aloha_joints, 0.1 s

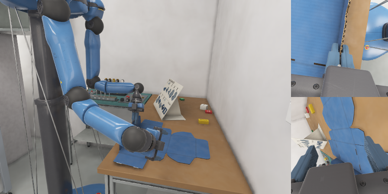R joints 34 14 70 59 -94 -8, 529 -290 137, 38 78 -50, -23 -44 -87, 92. L joints -7 -10 102 25 -91 -93, 367 84 69, -3 -43 -90, -98 18 -5, 7. Torso joints 843. Base. Camera 512 -944 507, -8 96 -25, 100 9 3
[-0.124, -0.167, 1.784, 0.440, -1.589, -1.623, 0.07, 0.597, 0.253, 1.225, 1.036, -1.643, -0.143, 0.98, 0.843, 0.000, 0.000, 0.000]

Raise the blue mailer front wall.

[-0.124, -0.211, 1.848, 0.442, -1.569, -1.622, 0.00, 0.597, 0.254, 1.223, 1.035, -1.642, -0.143, 0.98, 0.843, 0.000, 0.000, 0.000]
